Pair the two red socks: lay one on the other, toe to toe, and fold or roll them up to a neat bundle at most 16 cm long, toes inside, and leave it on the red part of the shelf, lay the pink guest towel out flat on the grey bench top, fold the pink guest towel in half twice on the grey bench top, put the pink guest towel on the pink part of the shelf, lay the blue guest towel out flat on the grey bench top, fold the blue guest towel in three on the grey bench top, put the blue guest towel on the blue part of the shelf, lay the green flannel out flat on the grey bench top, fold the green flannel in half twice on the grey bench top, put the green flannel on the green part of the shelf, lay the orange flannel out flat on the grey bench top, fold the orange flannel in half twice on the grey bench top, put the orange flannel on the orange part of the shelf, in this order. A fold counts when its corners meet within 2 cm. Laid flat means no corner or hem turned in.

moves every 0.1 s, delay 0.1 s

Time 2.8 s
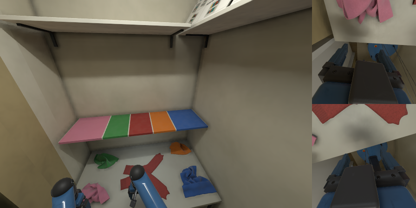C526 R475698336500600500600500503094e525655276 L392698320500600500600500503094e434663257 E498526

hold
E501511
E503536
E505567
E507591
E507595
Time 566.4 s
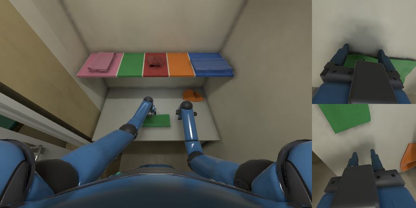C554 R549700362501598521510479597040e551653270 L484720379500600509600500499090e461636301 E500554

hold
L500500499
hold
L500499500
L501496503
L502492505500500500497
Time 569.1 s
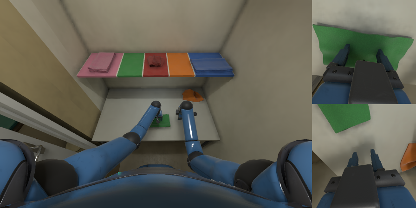C554 R549700362501598521510479597040e551653270 L498719363500600501600500496083e465642292 E500554

L494503497499512500500
L492502497500514500500
L491502496500514500500
L491502496500515500497
L491503496500515500500
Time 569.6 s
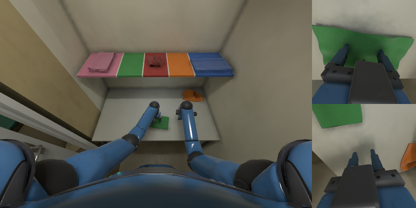C554 R549700362501598521510479597040e551653270 L495719362501600501596500473088e463644290 E500554

L492502496500515501500
L492502495499515501500
L492503495499515500500
L492503495500515500500
L492502495500515500500
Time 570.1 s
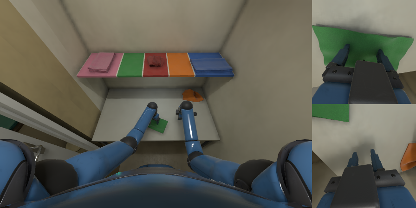C554 R549700362501598521510479597040e551653270 L492719360501600500585500448085e460646287 E500554

L491503495499515500500
L491503494499515501500
L491503494500515501500
L491503495500515500500
L491503495500515500500
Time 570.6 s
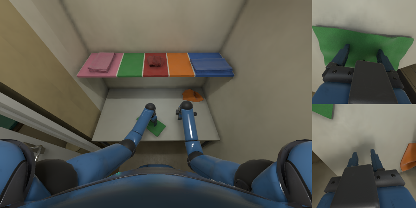C554 R549700362501598521510479597040e551653270 L488719357500600501567500426085e458648283 E500554

L491503494499515500500
L491503493499515501500
L491503493500515501500
L491503493500515500500
L491503494499515500500
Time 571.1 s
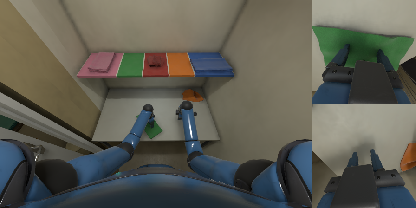C554 R549700362501598521510479597040e551653270 L484719355501600501544500410085e456650280 E500554

L491503494499515501500
L491503493500515501500
L491503493500515500500
L491503492499515500500
L491503490499514501500
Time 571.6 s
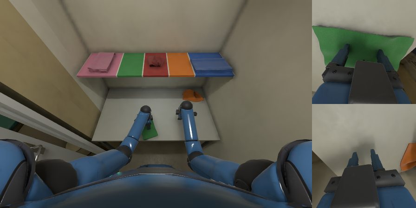C554 R549700362501598521510479597040e551653270 L480719352501600500518500402085e454651276 E500554

L492503486500512501500
L493503483500510500500
L494503483499508500500
L495503485499506500500
L497503490
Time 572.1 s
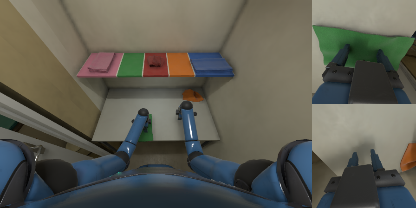C554 R549700362501598521510479597040e551653270 L476719345501600500499500400085e451653269 E500554

hold
hold
hold
L499503497500502501500
L499503496500504500500
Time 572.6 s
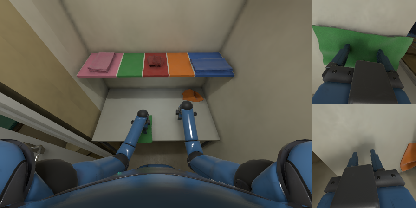C554 R549700362501598521510479597040e551653270 L476719344500600500497500400085e451654268 E500554

L499503494499504500500
L499503494499504500500
hold
hold
hold
L499496497501499500497
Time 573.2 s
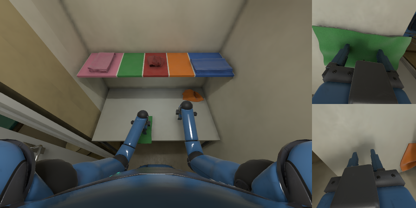C554 R549700362501598521510479597040e551653270 L476719342501600500491500400085e451654267 E500554

L499489496503498500493
L499485494506497500500
L498484489508497500495
L498487479510497500500
L499489470511498500495
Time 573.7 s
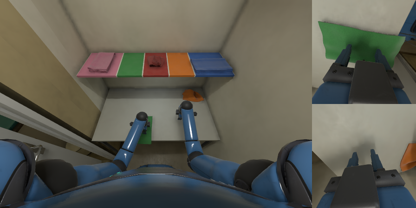C554 R549700361501598521510479597040e551653270 L475713338500599510496510401073e447656254 E500554

L499491465512499500500
L499494465512499499500
L499497471513499499500
L499500478513499500500
L500503482514499500500
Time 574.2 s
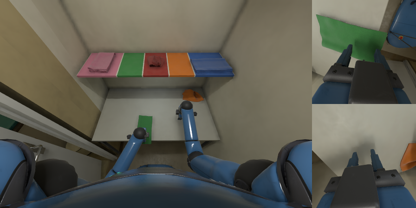C554 R549700362501598521510479597040e551653270 L475709321500594533499533406068e434654231 E500554

L500506484515500500504
L500507486515500500500
L500508489514500500500
L499509493514500500500
L499511496515500500505
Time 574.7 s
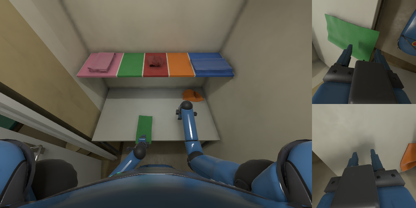C554 R549700362501598521510479597040e551653270 L475713314500582557499557418071e420649223 E500554

L499515498515501500500
L500518499514501500497
L500513503514500499500
L500505509513500499500
L500500514510500500500
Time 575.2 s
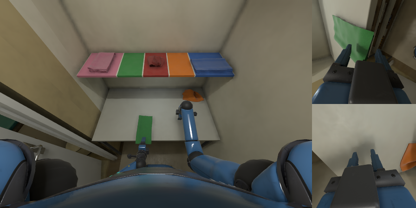C554 R549700362501598521510479597040e551653270 L474720314501563578499578437073e415649227 E500554

L500498516507500500500
L500499511
L500499504501500500500
hold
hold
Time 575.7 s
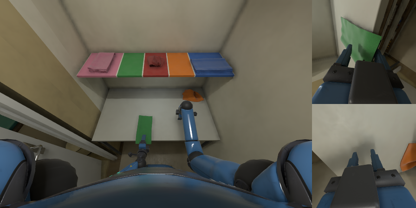C554 R549700362501598521510479597040e551653270 L474720319501556583499583444070e418650227 E500554

hold
hold
L500500498501500500488
L500500497502500500476
L499500497
L499499497501500500465
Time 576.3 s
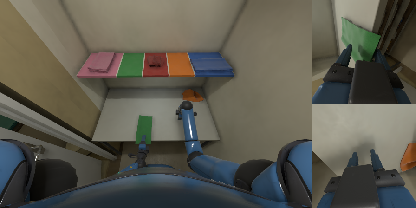C554 R549700362501598521510479597040e551653270 L474720318501555584499584445070e417650227 E500554

L499499497502500500500
L500499497502500500466
L500499497
L500499497500500500483
L500499497
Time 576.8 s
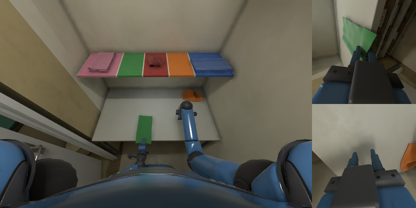C554 R549700362501598521510479597040e551653270 L474719317501553585499585447012e415649228 E500554

L500500498500500500494
L500501498500500500494
L500502498
L500502499
hold
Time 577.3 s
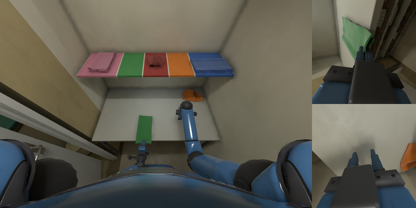C554 R549700362501598521510479597040e551653270 L474720316501553585499585447008e415649229 E500554

hold
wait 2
L500495500498500500500
L500489501495500500500
L500483503493500500500
L500479505492499500500
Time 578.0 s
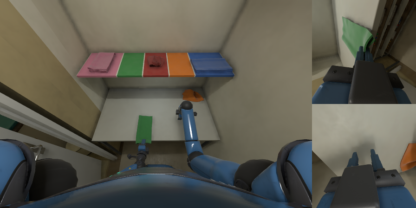C554 R549700362501598521510479597040e551653270 L474716316501558581499581442008e415649226 E500554

L501478508490499500500
L501479510487500500500
L500480513486500500500
L500482515486500501500
L501485515486500501500
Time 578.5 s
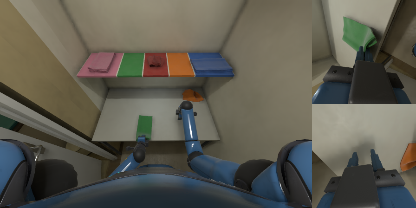C554 R549700362501598521510479597040e551653270 L474705323500575566499566425007e424650223 E500554

L501487516485500500500
L501489516485500500500
L501490516485500500500
L500492516485500500500
L499495517486500500500
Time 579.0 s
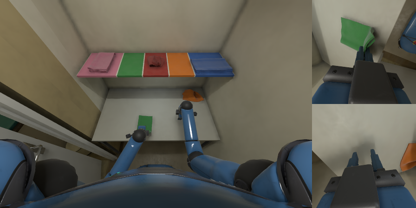C554 R549700362501598521510479597040e551653270 L475699331501591542499542409007e438655236 E500554

L500497518486500500500
L501498519485500500500
L501499520485500501500
L500500521486500501500
L500501523487500500500
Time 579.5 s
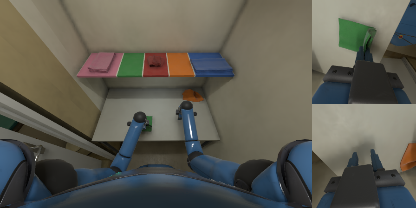C554 R549700362501598521510479597040e551653270 L475698342500599516499516401007e448655258 E500554

L500503525488500500500
L500507526490500500500
L501509525491500500500
L501511524492500500500
L501512523494500500500
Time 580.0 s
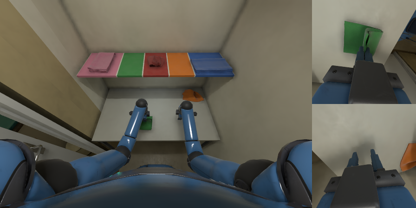C554 R549700362501598521510479597040e551653270 L475702356500600497499497400007e454649281 E500554

L501516520495500500500
L501519518495500500500
L501519515496500500500
L501518512497500500500
L500516507498500500500
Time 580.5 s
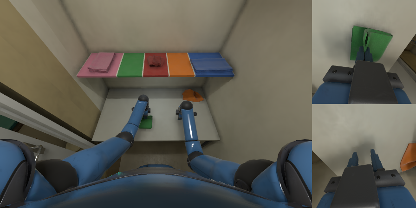C554 R549700362501598521510479597040e551653270 L476713365500599488499488401007e457641296 E500554

L500511504498500500500
L500506501
L500502500
hold
hold
L500501501502500500507
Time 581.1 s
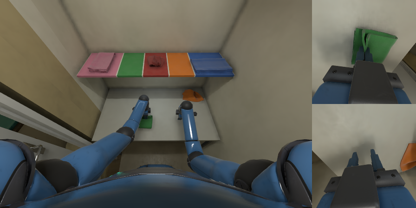C554 R549700362501598521510479597040e551653270 L476716366500599486499486401007e457639299 E500554

L500501504503500500521
L500500506504500500500
L499499507504500500535
L499499507504500500500
L500499508504500500500
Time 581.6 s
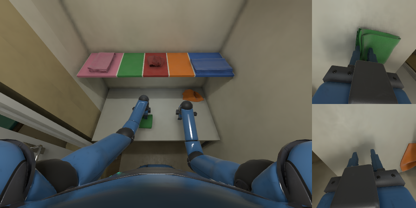C554 R549700362501598521510479597040e551653270 L476716369500600492499492400040e457640298 E500554

L500498507505500500500
L500496505506500500500
L500492503505500500500
L501487503505500500504
L501483501505500500500
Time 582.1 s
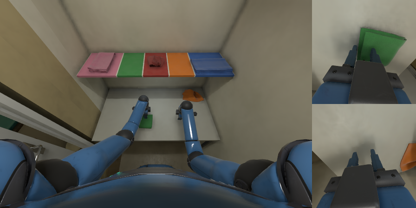C554 R549700362501598521510479597040e551653270 L476713372500600501499501400042e456642295 E500554

L499481497505500500506
L496481495505500500500
L493483494504500500500
L490486492504500500500
L488489491503500500500
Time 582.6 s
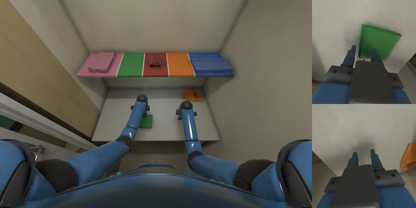C554 R549700362501598521510479597040e551653270 L474703370500599510499510401048e454647286 E500554

L488492491502500500500
L490494493502500500505
hold
L499499499
hold
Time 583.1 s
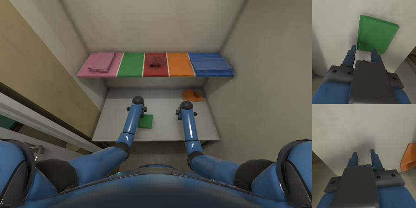C554 R549700362501598521510479597040e551653270 L469700367501599514499514401053e452649281 E500554

L500500500500500500497
hold
L500500499
hold
hold
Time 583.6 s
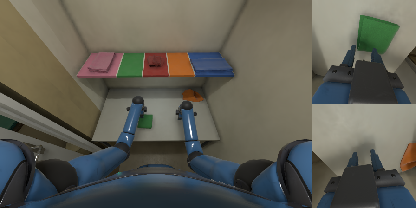C554 R549700362501598521510479597040e551653270 L469700367501599514499514401050e452650281 E500554

hold
R493501501499499501503 L496499493501500500503
R484502501497498502497 L490497485502500500509
R476502500496498502500 L486495476503500500500
R470501500496498503495 L483495469503500500516
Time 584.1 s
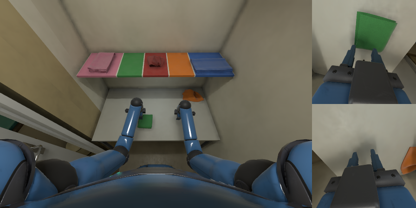C554 R543701362498598518508483598040e550653272 L465699361501599517498517401056e449652273 E500554

R467502500495498504505 L481496464504499500500
R465502501495497504500 L482496461505500500506
R463502502494497504500 L485498459505500500500
R463502502494497504496 L487501459505500500503
R465502502495497504500 L489503459506500500500
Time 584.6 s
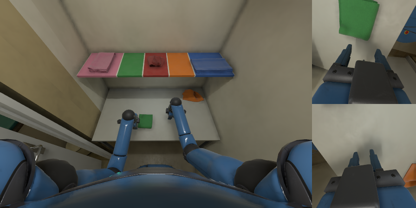C554 R523703363491599507504493600031e545649281 L456697340501597526499526403075e444656247 E500554

R468503502495498503500 L491504460506500500504
R474503501496498503500 L491505461506500500500
R482502500497498502500 L492506464506500501500
R491500500 L494506471505500501500
R497499500500500501503 L497505479503500500500
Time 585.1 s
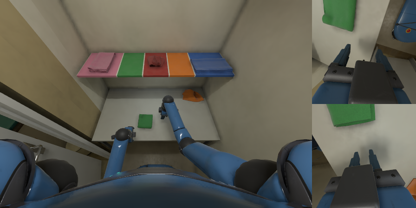C554 R512704364487599500500500600031e541646287 L452700320500593536499536407079e440652220 E500554

L499502489
L500501497500500500504
R501500501500500500496 L500500500
hold
hold
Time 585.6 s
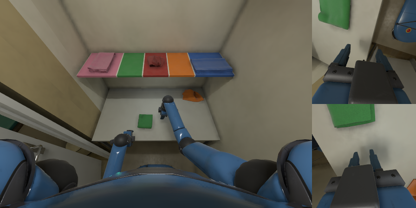C554 R511704363486599500501500600034e541646286 L452701317500593537499537407083e439651216 E500554

R500500499500500500506 L500500500500500500497
hold
hold
hold
R493500500
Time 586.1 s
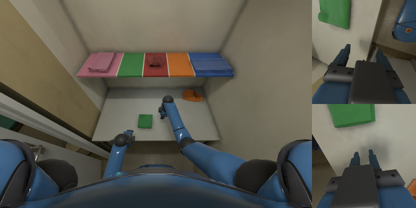C554 R511704363486599500501500600030e541646286 L452701317500593537499537407080e440651216 E500554

R485501499
R477503497
R472505496500500501500
R470505497
R471504497
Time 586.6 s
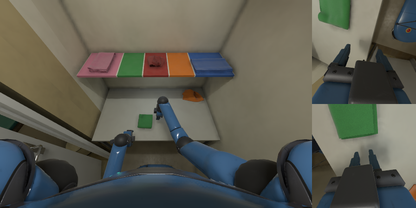C554 R499706362485599500501500600030e536645288 L452701317500593537499537407080e440651216 E500554

R477503498500500501500
R484503499
R492501500
R498500500
hold
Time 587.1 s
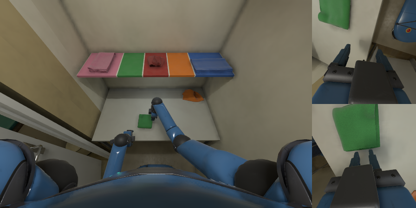C554 R491707362485599500501500600030e533644289 L452701317500593537499537407080e440651216 E500554

R500500499
R499500500500500500497
R496501504501500499507
R492502508501500499490
R489505511502500498500
R488509512502500498500
R490512509502500498500
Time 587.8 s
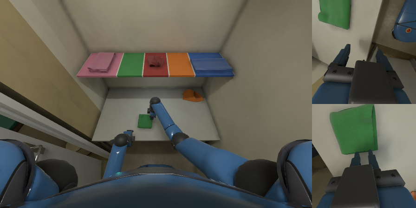C554 R488709365487599502501498600020e529640294 L452701317500593537499537407080e440651216 E500554

R493514506
R497514502
R500510500
R500499499
R501488499500500500505
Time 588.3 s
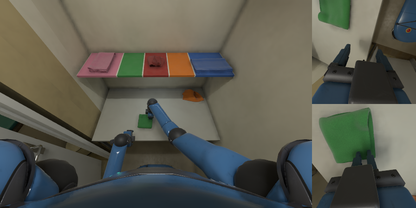C554 R485716368488599503501497600020e527637296 L452701317500593537499537407080e440651216 E500554

R501486497
R501487495500500501510
R502489490499500503500
R503491487498500503500
R503496491
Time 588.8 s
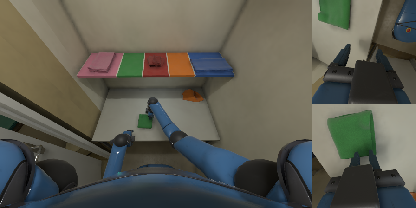C554 R486709364486599503501497600030e530642291 L452701317501593537499537407080e440651216 E500554

R501498497
hold
R499500500
hold
R500500500500500501500
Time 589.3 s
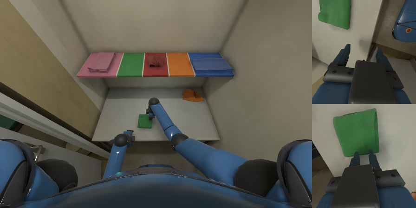C554 R486708363485599502501498600030e530642290 L452701317500593537499537407080e440651216 E500554

R497500499
R492501498500500500500
R487503498500500499500
R484507497500500498500
R484510498
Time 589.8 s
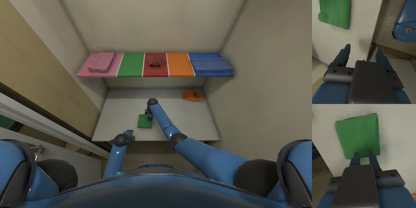C554 R482709362485599502501498600030e527641292 L451701317500593537499537407080e439651216 E500554

R487512499
R492513500
R495512500
R498509500
hold
